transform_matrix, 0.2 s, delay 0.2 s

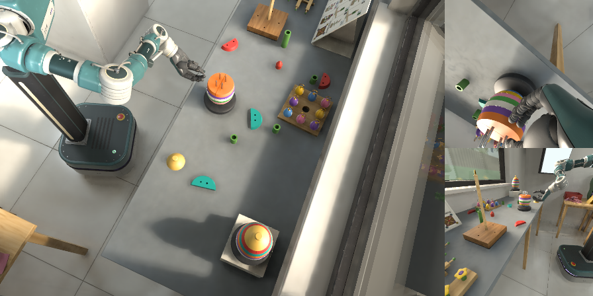R 631 -32 939, 94 -35 -2, -2 0 -100, 21, tips 14 21 124, 25 56 126, 7 57 125, -10 43 56, -22 42 51. Base. Camera 712 -789 2061, 1 38 -93, 100 5 4
matrix: -0.347 -0.022 0.937 0.631 -0.938 0.000 -0.347 -0.032 0.008 -1.000 -0.021 0.939; gripper: 0.021; thumb: 0.014 0.021 0.124; index: 0.025 0.056 0.126; middle: 0.007 0.057 0.125; ring: -0.010 0.043 0.056; little: -0.022 0.042 0.051
base: 0.000 0.000 0.000

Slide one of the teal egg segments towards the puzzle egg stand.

matrix: -0.347 -0.021 0.937 0.631 -0.938 0.000 -0.348 -0.032 0.007 -1.000 -0.020 0.982; index: 0.024 0.056 0.125; ring: -0.011 0.043 0.055; little: -0.021 0.042 0.051
